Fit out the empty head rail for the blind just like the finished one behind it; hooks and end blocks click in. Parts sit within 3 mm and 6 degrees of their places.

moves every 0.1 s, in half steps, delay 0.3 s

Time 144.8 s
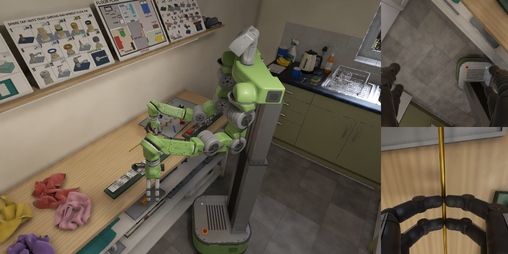C536 R450779607493600507581510443000t518491630i518508630m482508630r482492631e530729602 L471724445500600500497500600126t518574647i518426647m482426647r482574647e533689482

R492498379495502498500
R491496381497502497500
R491494381497502497500
R491494381495502498500
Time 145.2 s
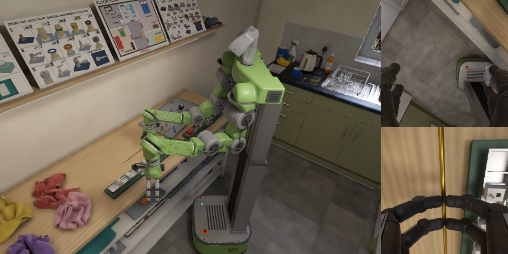C536 R447779577496600505580507441000t518491630i518508630m482508630r482492631e524727592 L471724445500600500497500600126t518574647i518426647m482426647r482574647e533689482

R493498391495502498500
R492504407
R493510430496502500500
R494514457t500504498r500511493
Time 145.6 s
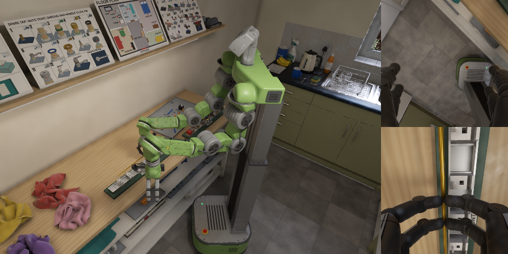C536 R445779554498600504580504440000t518491630i518508630m482508630r482492631e516720580 L471724445500600500497500600126t518574647i518426647m482426647r482574647e533689482

R497514482
R500510496498500501500
R501504502
R501500504
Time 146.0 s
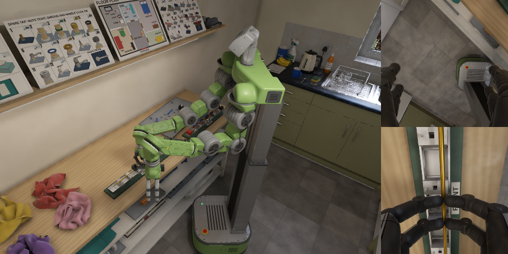C536 R443781534500600502579501438000t518491630i518508630m482508630r482492631e510713571 L471724445500600500497500600126t518574647i518426647m482426647r482574647e533689482

hold
hold
hold
hold
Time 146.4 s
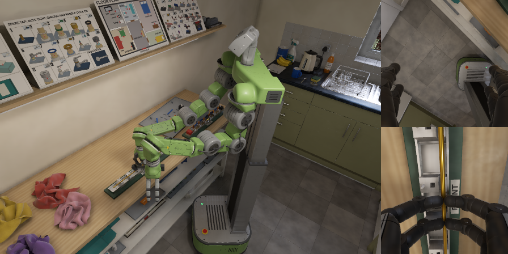C536 R443783533500600502579501438000t518491630i518508630m482508630r482491631e509712571 L471724445500600500497500600126t518574647i518426647m482426647r482574647e533688482

hold
R502498506
R503498507
hold
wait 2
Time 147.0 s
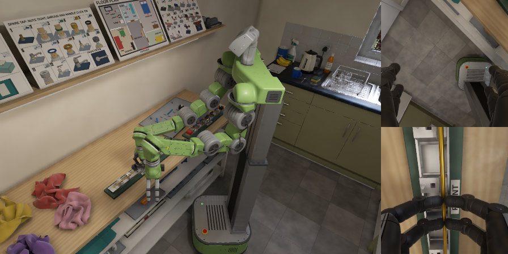C536 R443783533500600501579501438000t518491630i518508630m482508630r482491631e510712571 L471724445500600500497500600126t518574647i518426647m482426647r482574647e533688482

R501500502
R501502502
R501504502500502500500
R501506502
R503506501r500512492
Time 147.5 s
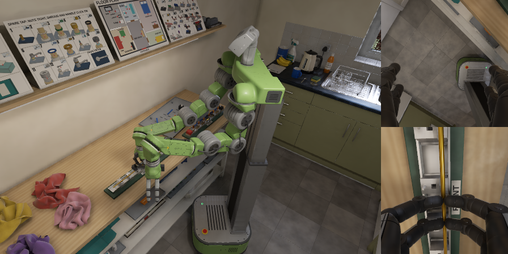C536 R442783534500600502579501438000t518491630i518508630m482508630r482491631e509712571 L471724445500600500497500600126t518574647i518426647m482426647r482574647e533688482

R503508503
R503508503
hold
R503498503
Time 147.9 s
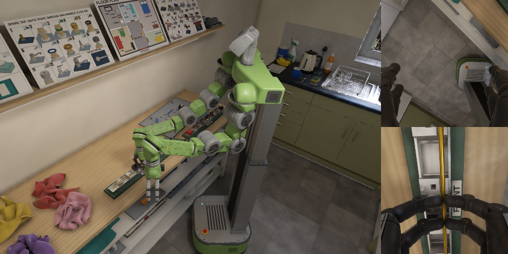C536 R442785534500600502578501438000t518491630i518508630m482508630r482492631e509712571 L471724445500600500497500600126t518574647i518426647m482426647r482574647e533688482

hold
hold
hold
hold
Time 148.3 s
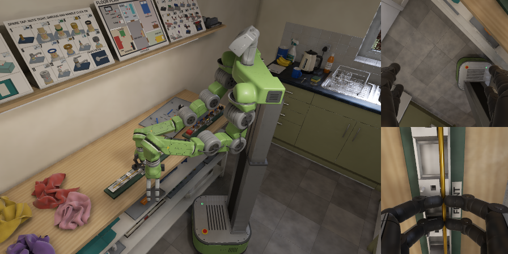C536 R442785534500600501578501438000t518491630i518508630m482508630r482492631e509712571 L471724445500600500497500600126t518574647i518426647m482426647r482574647e533689482

hold
Rt500503499i500494496m500494496r500508495
Rt500501500i500498499m500498499r500502499
Rt500499500i500501500m500501500r500499500
Rt500498500i500502500m500502500r500498500
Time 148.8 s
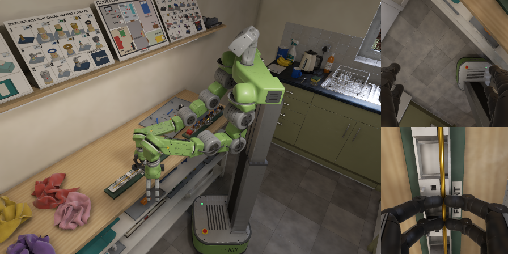C536 R442785534500600502578501438000t518491630i518508630m482508630r482492631e509712571 L471724445500600500497500600126t518574647i518426647m482426647r482574647e533688482

Rt500497500i500503500m500503500r500497500
Rt500497500i500503500m500503500r500497500
Rt500495500i500506500m500506500r500493500
Ri500506500r500493500
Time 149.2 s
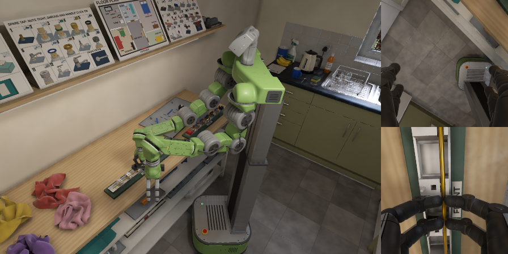C536 R442785534500600502578501438002t518490630i518508630m482508630r482491631e509712571 L471724445500600500497500600126t518574647i518426647m482426647r482574647e533688482

Rt500497500r500493500
Rm500502500r500495500
R503496503
R503490501r500499500
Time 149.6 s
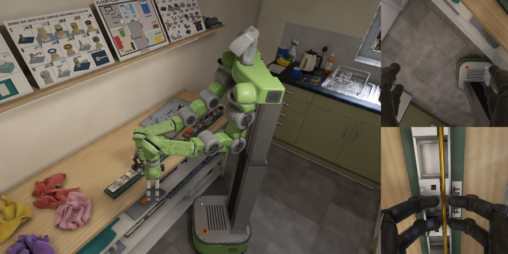C536 R442785534500600502578501438012t518486630i518513630m482513630r482486630e509712571 L471724445500600500497500600126t518574647i518426647m482426647r482574647e533688482

R503482503r500502500
R505472507r500503500
R508464514500504500500
R516460526500512500500
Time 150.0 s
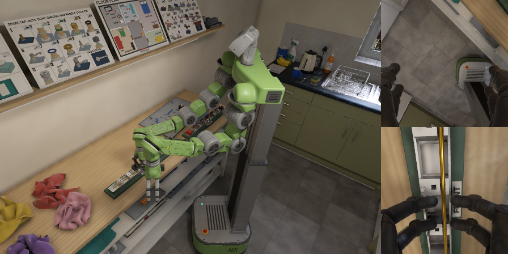C536 R442785534500600502578501438016t518484630i518516630m482515630r482481630e509712571 L471724445500600500497500600126t518574647i518426647m482426647r482574647e533688482

R529462542500520500500
R544470565500530500500
R556476579502538499500
R562480590501542497500
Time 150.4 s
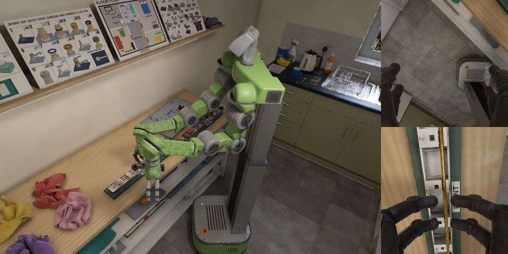C536 R444778536500600501576501435016t518484630i518516630m482515630r482484630e512715573 L471724445500600500497500600126t518574647i518426647m482426647r482574647e533688482

R563482594501544497500
R566486595501546497500
R562488590501546497500
R553490578501538497500
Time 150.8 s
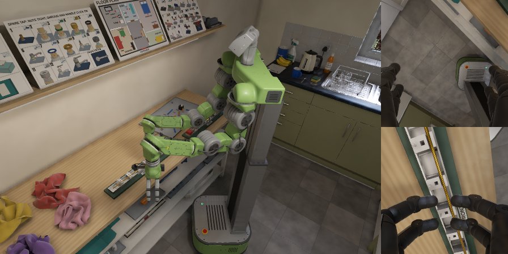C536 R455772552499600501556501417016t518484630i518516630m482515630r482484630e524724583 L471724445500600500497500600126t518574647i518426647m482426647r482574647e533688482

R541492562501530497500
R526494539501520497500
R515496522501512497500
hold
